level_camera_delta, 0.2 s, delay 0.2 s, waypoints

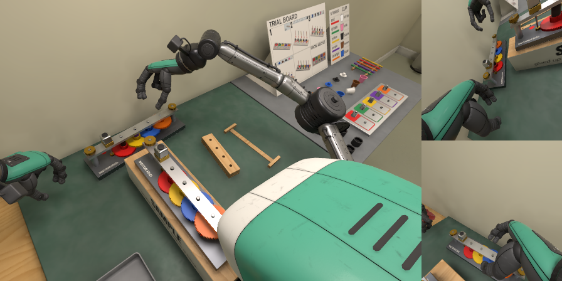R -134 429 517, -32 86 -41, -80 -1 60, 47, tips 15 16 124, 23 78 125, 6 78 125, -10 40 66, -22 39 59. L -335 516 281, 0 100 0, -26 0 -96, 32, tips 15 -23 124, 23 -70 125, 6 -70 126, -10 -41 66, -22 -40 59. Base. Camera 621, 6 75 66, 100 -8 0

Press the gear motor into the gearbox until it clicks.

R522490510509495492501t500500500i500500500m500500500r500500500l500500499 L499492494500500500501t500500500i500500500m500500499r500500499l500500500 B500500500
